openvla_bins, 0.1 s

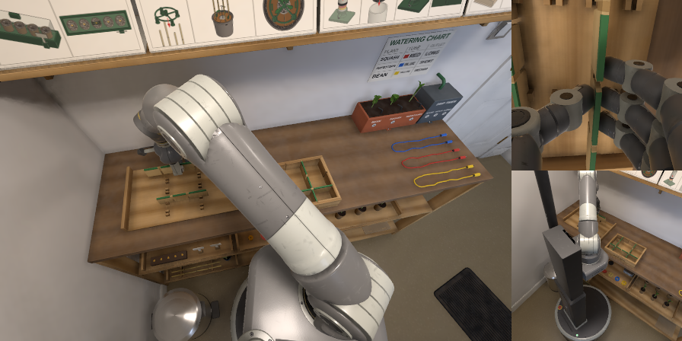R -299 -23 913, -3 43 90, -21 -88 42, 0, tips 0 -13 175, 30 10 178, 0 10 178, -30 9 178. Base. Head 5 58. Camera 885, 0 -53 -85

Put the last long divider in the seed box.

141 128 126 128 128 128 0 128 128 128 128 128 128 128 128 128 128 128 128 128 128 128 128 128
